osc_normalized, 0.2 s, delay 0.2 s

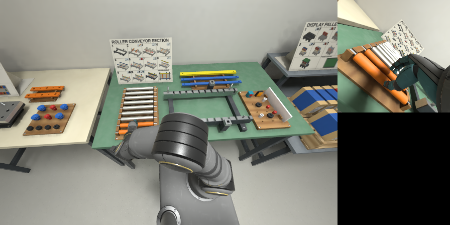R 326 312 865, 34 -1 -94, 94 0 34, 32, tips 13 17 104, 20 61 105, 5 61 105. Base. Camera 10 154 1465, 57 -4 -82, -7 -100 0

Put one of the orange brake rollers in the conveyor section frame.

[0.002, 0.001, -0.023, 0.010, -0.002, 0.013, 0.21, 0.000, 0.000, 0.000, 0.000, 0.000, 0.000, 0.000, 0.000, 0.000, 0.000, 0.000, 0.000]
